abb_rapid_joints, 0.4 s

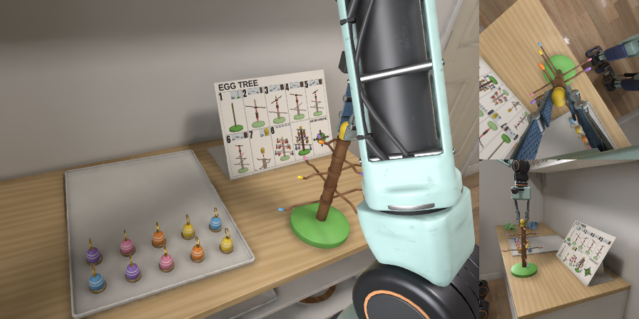R joints -15 28 -65 100 27 70 53, 413 -257 1071, 0 0 -100, -94 33 0, 28. Torso joints 356. Base. Camera -60 279 1424, 72 -41 -57, -45 -89 7
MoveAbsJ [-15.1,27.8,-64.7,99.6,26.7,69.8,52.7], vmax, fine, tool0;
g_MoveTo 27.5;
Set_torso [356.0];
Set_base [0.0,0.0,0.0];

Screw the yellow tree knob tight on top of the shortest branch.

MoveAbsJ [-19.4,33.2,-73.4,99.7,33.4,72.7,82.5], vmax, fine, tool0;
g_MoveTo 0.7;
Set_base [-0.1,0.0,0.0];
